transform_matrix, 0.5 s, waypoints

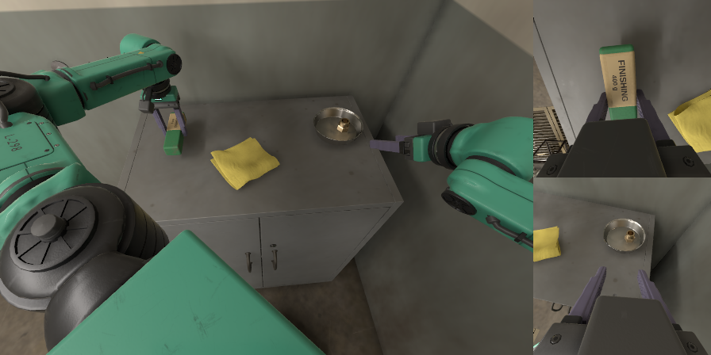R 559 86 168, 45 59 -67, 80 -60 0, 50. L 341 587 50, 0 0 -100, 71 -71 0, 42. Camera 111 51 546, 45 37 -81, 64 -77 0
right matrix: 0.404 0.798 0.446 0.559 0.537 -0.602 0.591 0.086 0.740 0.001 -0.672 0.168; gripper: 0.050
left matrix: 0.706 0.708 0.001 0.341 0.708 -0.706 -0.003 0.587 -0.001 0.002 -1.000 0.050; gripper: 0.042

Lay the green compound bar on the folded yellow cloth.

right matrix: 0.404 0.798 0.447 0.558 0.536 -0.602 0.591 0.085 0.741 0.001 -0.671 0.168
left matrix: 0.510 0.860 0.001 0.357 0.860 -0.510 0.000 0.538 0.000 0.001 -1.000 0.101; gripper: 0.034
